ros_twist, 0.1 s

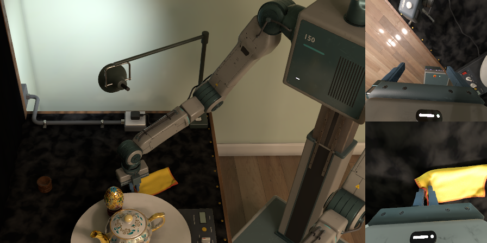R 509 -457 13, -7 3 -100, -92 37 7, 11. L 724 240 236, 0 0 -100, 0 -100 0, 110. Camera 1374 432 1543, -57 -45 -69, -66 75 6

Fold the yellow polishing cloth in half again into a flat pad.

right_twist: {linear: {x: -0.013, y: 0.004, z: 0.000}, angular: {x: 0.04, y: 0.09, z: 0.00}}
right_gripper: {position: 0.008}
left_twist: {linear: {x: 0.000, y: 0.000, z: 0.000}, angular: {x: 0.00, y: 0.00, z: 0.00}}
left_gripper: {position: 0.110}
